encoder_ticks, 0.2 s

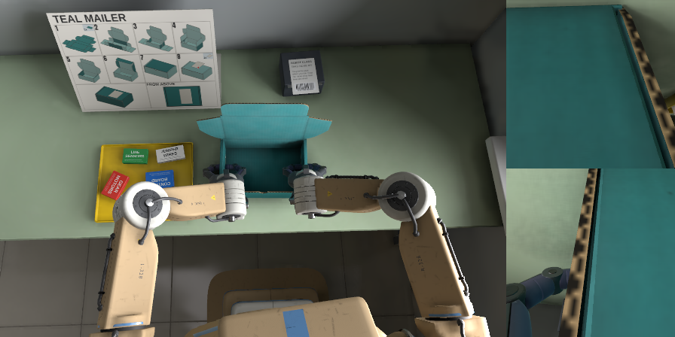R joints 94 -3 -122 87 -63 -34 93, 503 -99 832, 61 -8 -78, 4 100 -7, 5, tips 0 -11 130, 0 11 129. L joints 90 2 -122 89 -63 -44 89, 514 129 824, 68 10 -73, -4 99 9, 4, tips 0 13 131, 0 -8 127. Torso joints 480. Base. Camera 158 55 1930, 30 -1 -96, -4 -100 0
3119,2011,655,3032,1326,1666,3101,5,0,-11,130,0,11,129,3074,2076,663,3060,1337,1548,3056,4,0,13,131,0,-8,127,480,0,0,2048

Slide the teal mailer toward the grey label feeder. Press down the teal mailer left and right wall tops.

3099,1976,625,3034,1301,1585,3154,0,0,-7,128,0,8,128,3060,2074,647,3059,1359,1518,3055,0,0,-7,117,0,12,114,479,0,0,2048
